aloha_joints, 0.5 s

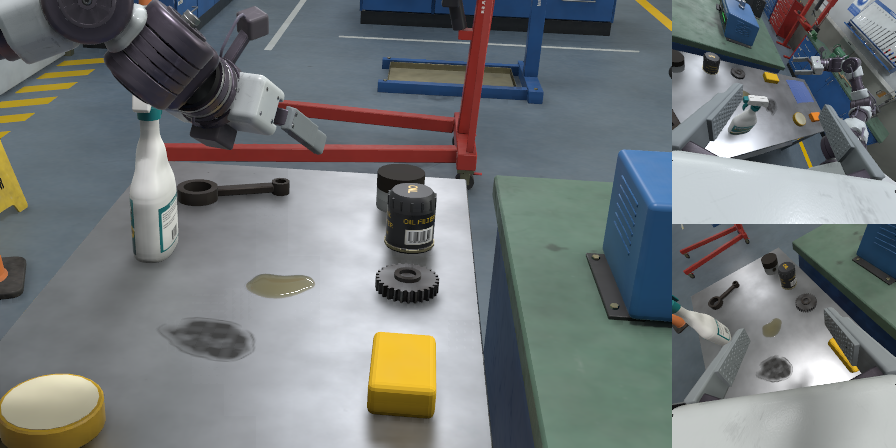R joints 84 120 -65 93 -63 43 -121, 315 -602 285, 77 33 -55, 41 -91 3, 101. L joints 106 36 -51 142 -49 -1 -21, 320 -84 452, 15 -94 -29, -91 -25 33, 104. Torso joints 655. Camera -240 -1372 601, 59 70 -41, 77 -64 3
[1.855, 0.622, -0.889, 2.475, -0.857, -0.022, -0.359, 1.00, 1.464, 2.101, -1.126, 1.631, -1.102, 0.750, -2.117, 0.97, 0.655]

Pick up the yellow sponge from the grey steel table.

[1.861, 0.624, -0.886, 2.475, -0.857, -0.017, -0.353, 1.00, 0.755, 1.845, -0.643, 1.141, -1.279, 0.672, -2.532, 0.94, 0.654]
